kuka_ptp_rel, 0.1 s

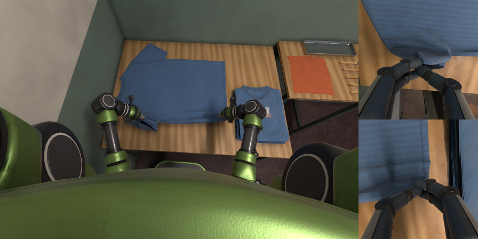R joints 14 -10 102 42 -91 71, 438 -227 54, 23 0 -97, 1 -100 0, 0, tips 0 -2 140, 12 2 143, -12 6 144. L joints 20 -16 118 42 -106 79, 368 246 115, 11 0 -99, 2 -100 0, 0, tips 0 2 141, 12 -3 144, -12 -4 144. Torso joints 734. Base. Camera 87 4 913, 35 3 -94, 7 -100 0

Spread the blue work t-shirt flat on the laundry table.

R: PTP_REL {A1 -0.10, A2 0.98, A3 -0.61, A4 0.05, A5 -0.74, A6 0.78}
L: PTP_REL {A1 -0.35, A2 1.11, A3 -0.01, A4 0.22, A5 -0.02, A6 0.55}
